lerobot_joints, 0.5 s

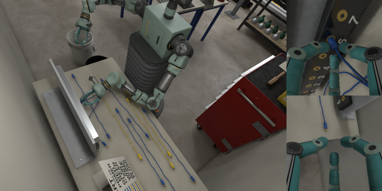R joints 41 71 -37 123 97 -61 90, 500 -262 202, 56 53 -63, 80 -56 23, 26, tips 0 -21 147, 18 10 147, -18 10 147. L joints 39 21 -57 104 11 -88 143, 640 99 83, 92 4 -39, -20 -81 -55, 19, tips 0 18 146, 15 -9 146, -14 -8 146. Torso joints 359. Base. Camera 789 630 1018, -44 -35 -83, -81 56 20
{"right_j1.pos": 41.3, "right_j2.pos": 70.8, "right_j3.pos": -36.6, "right_j4.pos": 123.1, "right_j5.pos": 97.1, "right_j6.pos": -61.2, "right_j7.pos": 89.7, "right_grip.pos": 18, "right_thumb_x.pos": 0.0, "right_thumb_y.pos": -20.7, "right_thumb_z.pos": 146.6, "right_index_x.pos": 18.2, "right_index_y.pos": 10.5, "right_index_z.pos": 146.7, "right_middle_x.pos": -17.9, "right_middle_y.pos": 10.4, "right_middle_z.pos": 146.7, "left_j1.pos": 38.9, "left_j2.pos": 20.7, "left_j3.pos": -57.4, "left_j4.pos": 103.9, "left_j5.pos": 10.8, "left_j6.pos": -88.2, "left_j7.pos": 143.5, "left_grip.pos": 13, "left_thumb_x.pos": 0.0, "left_thumb_y.pos": 18.4, "left_thumb_z.pos": 146.1, "left_index_x.pos": 15.4, "left_index_y.pos": -9.1, "left_index_z.pos": 146.0, "left_middle_x.pos": -14.0, "left_middle_y.pos": -7.6, "left_middle_z.pos": 145.6, "t1.pos": 359.4, "forward.pos": 0.0, "left.pos": 0.0, "turn_left.pos": 0.0}

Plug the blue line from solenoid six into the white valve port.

{"right_j1.pos": 41.4, "right_j2.pos": 70.7, "right_j3.pos": -36.6, "right_j4.pos": 123.0, "right_j5.pos": 97.1, "right_j6.pos": -61.3, "right_j7.pos": 89.7, "right_grip.pos": 18, "right_thumb_x.pos": 0.0, "right_thumb_y.pos": -20.6, "right_thumb_z.pos": 146.7, "right_index_x.pos": 18.0, "right_index_y.pos": 10.1, "right_index_z.pos": 146.8, "right_middle_x.pos": -18.0, "right_middle_y.pos": 10.1, "right_middle_z.pos": 146.8, "left_j1.pos": 38.9, "left_j2.pos": 26.5, "left_j3.pos": -49.6, "left_j4.pos": 126.7, "left_j5.pos": 32.3, "left_j6.pos": -101.0, "left_j7.pos": 137.9, "left_grip.pos": 19, "left_thumb_x.pos": 0.0, "left_thumb_y.pos": 20.8, "left_thumb_z.pos": 146.3, "left_index_x.pos": 18.8, "left_index_y.pos": -10.9, "left_index_z.pos": 147.1, "left_middle_x.pos": -19.2, "left_middle_y.pos": -11.1, "left_middle_z.pos": 146.7, "t1.pos": 359.2, "forward.pos": 0.0, "left.pos": 0.0, "turn_left.pos": 0.0}
